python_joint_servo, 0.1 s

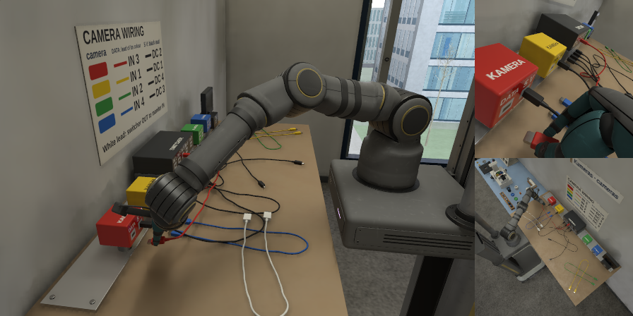R joints -21 69 33 59 107 -85 -21, 556 215 64, 34 -2 -94, 4 -100 3, 2, tips 13 29 104, 13 49 106, 6 38 53. Torso joints 593. Base. Camera 315 740 495, 13 -90 -41, -99 -14 1
arm.servo_j([-0.365, 1.206, 0.574, 1.029, 1.871, -1.492, -0.369])
arm.gripper.move(0.002)
arm.move_thumb(0.013, 0.029, 0.104)
arm.move_index(0.013, 0.049, 0.106)
arm.move_middle(0.006, 0.038, 0.053)
torso.move(0.593)
base.move(0.000, 0.000, 0.000)

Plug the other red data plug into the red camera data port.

arm.servo_j([-0.431, 1.345, 0.559, 0.723, 1.892, -1.589, -0.462])
arm.gripper.move(0.000)
arm.move_thumb(0.016, 0.045, 0.099)
arm.move_index(0.016, 0.035, 0.100)
